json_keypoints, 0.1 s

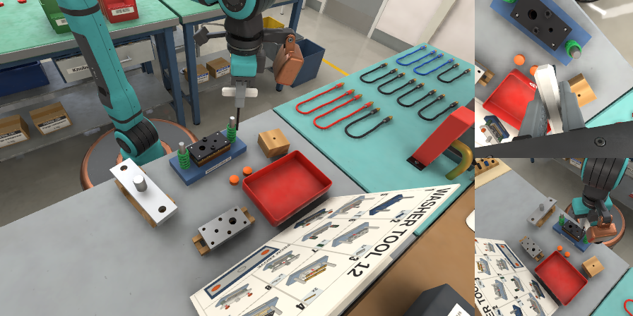R 503 206 212, 0 0 -100, -86 50 0, 15. Camera 892 -63 575, -51 37 -77, 52 85 6
{"arm": {"points": [502.2, 206.1, 331.9, 517.7, 197.6, 211.9, 487.3, 215.3, 211.9]}}

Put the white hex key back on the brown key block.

{"arm": {"points": [506.9, 216.3, 332.9, 515.1, 210.0, 213.0, 500.3, 223.4, 212.9]}}
